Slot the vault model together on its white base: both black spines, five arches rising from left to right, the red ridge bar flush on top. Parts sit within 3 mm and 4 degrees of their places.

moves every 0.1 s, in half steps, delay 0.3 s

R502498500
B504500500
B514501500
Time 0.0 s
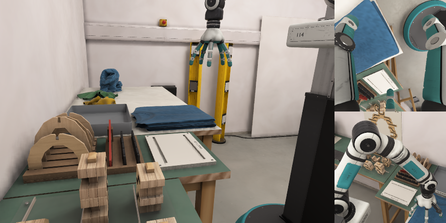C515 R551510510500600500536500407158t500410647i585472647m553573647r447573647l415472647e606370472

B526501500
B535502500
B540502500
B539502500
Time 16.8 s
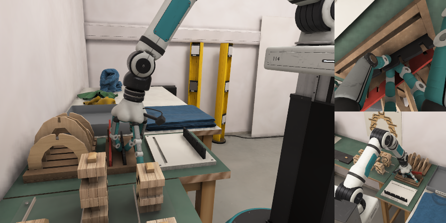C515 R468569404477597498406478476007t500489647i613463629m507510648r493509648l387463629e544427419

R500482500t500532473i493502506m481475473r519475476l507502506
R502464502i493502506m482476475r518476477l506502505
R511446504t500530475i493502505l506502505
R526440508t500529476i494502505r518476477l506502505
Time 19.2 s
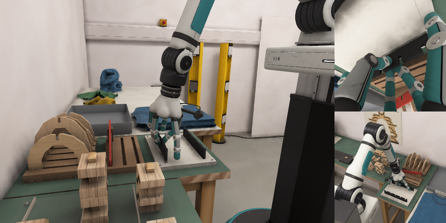C515 R496567411482598506405484474001t500492645i589471645m505507647r495507646l409470645e552414419

R500504502496500501500
R501504504496502499500
R502504502496500499500
R502502502
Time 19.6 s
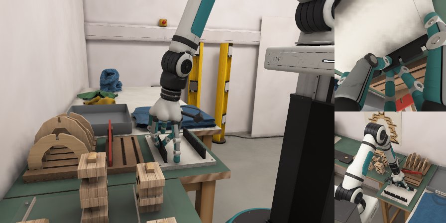C515 R497568411482598506405484475001t500492645i589471645m505507647r495507646l409470645e551415419

hold
hold
hold
Rt500523483m487482485r515480482
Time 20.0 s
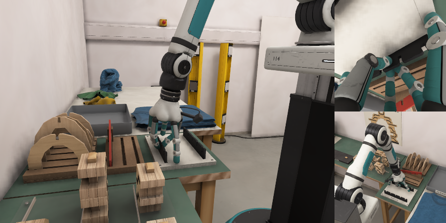C515 R496569411483598503404484475001t500492645i589471645m505507647r495507646l409470645e551416420

Rt500508495m495494496r505492495
Rt500499500m500501500r500501500
hold
Rm500500499r500500499
Rt500499499m500500499r500500499
Rt500497499m501501499r499501499
Rt500493500i508498496m503505499r497504500l493498496
Rt500492501i513496492m503504499l487496492
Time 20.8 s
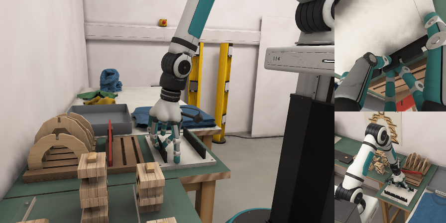C515 R497570411483598503404484475006t500490646i589471645m507509648r493509647l409470645e551416420

Rt500495502i513496492l487496492
Rt500499501i513496491m501502500l487496491
Ri511496492l489497491
Ri509497493l492497493
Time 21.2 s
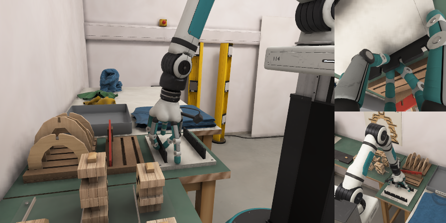C515 R497570411483598503404484475015t500484645i595469643m509512646r491512646l404469642e551416420

Ri507498494l495498495
Rl497499497
R500496502
R502480502
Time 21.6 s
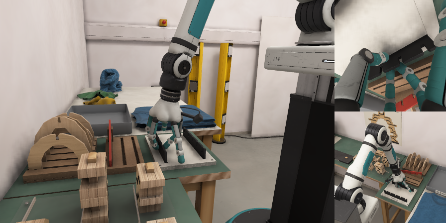C515 R497570411483598503404484475018t500482646i609465633m510514646r490513647l390465632e551416420

R500462500500502500500
R483446495498506500500
R468440491498512500500
R460448490496524499500
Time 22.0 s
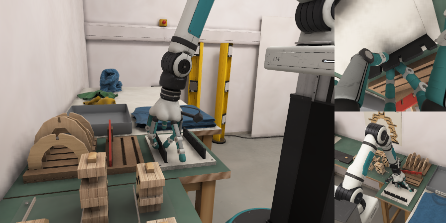C515 R497568411483598503404484475018t500483646i613464629m510514646r490513647l388464629e552415420

R460458488494534499500t500499500r499501500
R460466488494536499500
R459468486494536499500
R457470487492536499500
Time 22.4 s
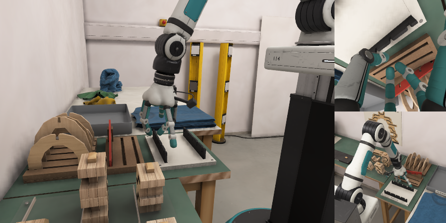C515 R491556409483599503402484486018t500483646i613464629m510514646r490513647l388464629e556410421

R458470489492536499500
R458470489494536499500
R457472487494536501500
R457474487492536501500
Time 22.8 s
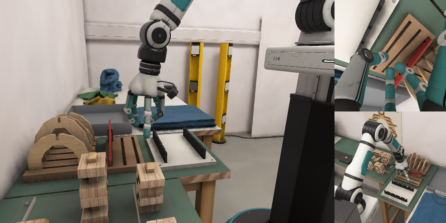C515 R481550406485599502402485514020t500482646i613464629m510514646r489514647l388464629e555410420

R458474489492536499500
R456474489494536499500
R455476487494536499500
R455478485492536499500
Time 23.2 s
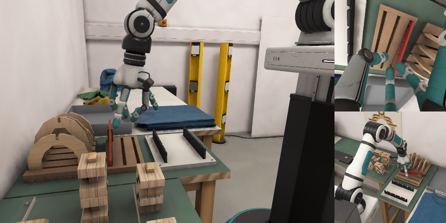C515 R472544403486599501410486541020t500482646i613464629m510514646r489514647l388464629e553412420

R453476487492536501500
R455478487494536501500
R455478487494536501500
R453482485492536499500
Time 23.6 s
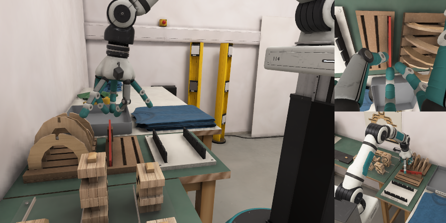C515 R461539399487599500425490565020t500482646i613464629m510514646r489514647l388464629e550417419

R453482485492536499500
R453484487494536501500
R451486486494536501500
R447492484494532501500
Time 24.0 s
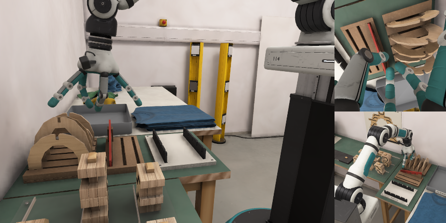C515 R451534396487599499446494584020t500482646i613464629m510514646r489514647l388464629e546424418

R447500484494524501500
R464516488496514501500
R483526495
R496516499
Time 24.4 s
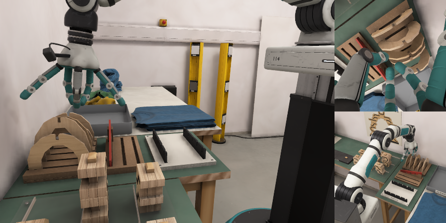C515 R439532393487599498470498595020t500482646i613464629m510514646r489514647l388464629e541435417

R500502502
hold
hold
R504510501
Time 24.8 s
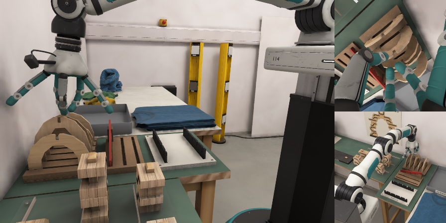C515 R434536391487599497476500597020t500482646i613464629m510514646r489514647l388464629e538446416

R504520501
R504526501
R502524502t500501500m499499500r501498500
R502522502t500505500m497496500r503496500
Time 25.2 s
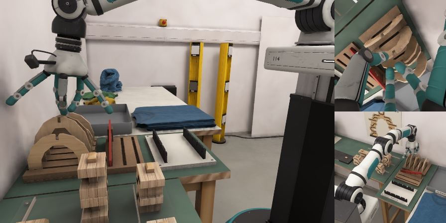C515 R434537391487599497476500597020t500482646i613464629m510514646r489514647l388464629e538446416

R502516502
Rt500505500m497496500r504496500
R502500502t500505500m497496500r504495500
Rt500505500m497496500
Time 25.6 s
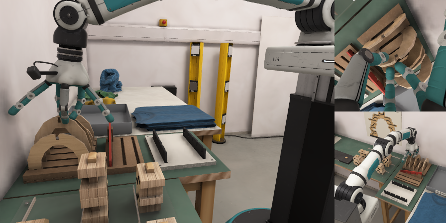C515 R434543391487599497476500597017t500483646i613464629m509513647r490513647l388464629e537449416

Rt500505500m497496500r504494500
R502496502t500501500m497496501r504495501
R502480502t500512492i497501502m492490492r509489491l502501502
R504462501t500524481i495501505m485481482r515480480l504501504
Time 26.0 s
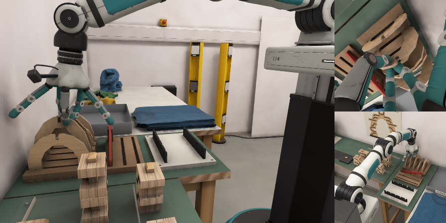C515 R434544391487599497476500597007t500489647i613464629m507509647r493509648l388464629e537450416

R515442504t500533472i494502505m481476473r519475471l506502505
R528434508t500531474i494502505m482477476r518476475l506502505
R549438516i494502505m482475476r519475476l506502505
R567448524t500529476i494502505l506502505
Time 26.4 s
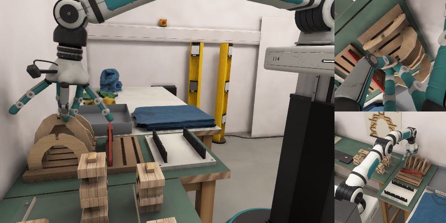C515 R434540391486599497476500597002t500490646i611464631m506507647r494507648l389464630e538447416

R580454529i494502504l506502504
R589460536500500500500i494502504l506502504
R594468543i494502504r518475476l506502504
R595474549i493502504l507502504
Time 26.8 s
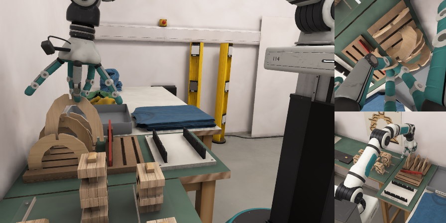C515 R444527394486599497476500597001t500492645i604466637m505507646r495507647l396466636e545426418

R594480555
R593484560502500500500m482475475r518475477l505502503
R589488562i496501502l505502502
R586490567
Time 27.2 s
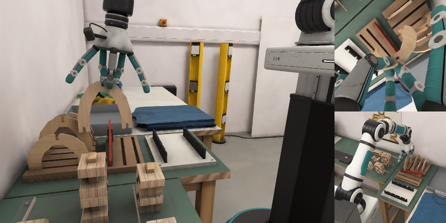C515 R464520402485599497476500597002t500492645i597469642m505507646r495507647l403469641e559406423

R584496569
R583502572500500500500i497501501l501500501
R579508574
R577514576
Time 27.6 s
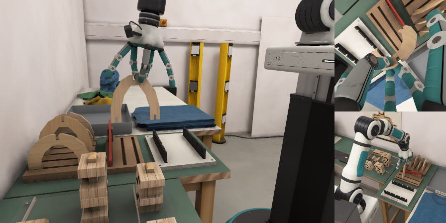C515 R483518416484599497476499597001t500492645i592470644m505507646r494507647l410471644e572393430

R568524570
R554534560502500500500
R535540543m482474474r518476478
R518540521
